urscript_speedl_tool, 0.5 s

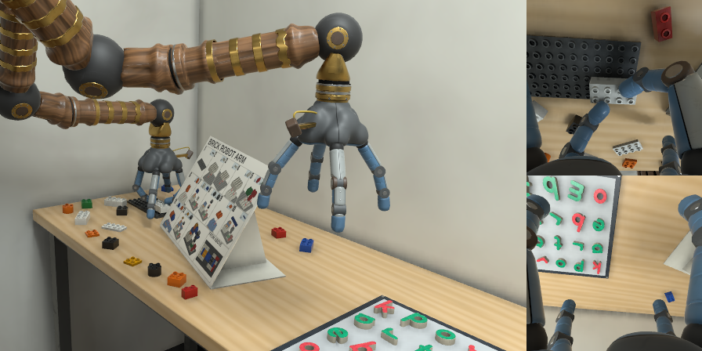R 124 272 891, 0 100 0, -9 0 100, 195, tips 0 -110 179, 109 0 179, 0 109 179, -109 0 179. L -295 504 1543, 0 100 0, 100 0 -2, 25, tips 0 22 163, 133 0 167, 0 -23 163, -133 0 168. Base. Camera 540, 1 25 97, 100 -5 0

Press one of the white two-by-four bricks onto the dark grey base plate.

speedl(in_tool([0.000, 0.000, 0.000, 0.00, 0.00, 0.00]), a=5) # right
rq_move(0) # right
set_thumb([0.000, 0.000, 0.000]) # right
set_index([0.000, 0.000, 0.000]) # right
set_middle([0.000, 0.000, 0.000]) # right
set_ring([0.000, 0.000, 0.000]) # right
speedl(in_tool([0.000, -0.001, 0.010, 0.00, 0.00, 0.00]), a=5) # left
rq_move(242) # left
set_thumb([0.000, 0.000, 0.000]) # left
set_index([0.000, 0.000, 0.000]) # left
set_middle([0.000, 0.000, 0.000]) # left
set_ring([0.000, 0.000, 0.000]) # left
set_base([0.000, 0.000, 0.000])
